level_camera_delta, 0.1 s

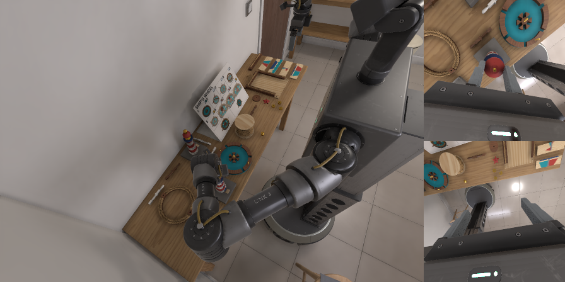R 308 615 911, 0 100 0, 49 0 87, 110. L -101 896 378, -3 96 27, 99 0 11, 40. Base. Camera 1118, -12 84 53, 99 14 0

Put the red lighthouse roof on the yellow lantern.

R499500499500500500500 L498504495498500500492 B500500500
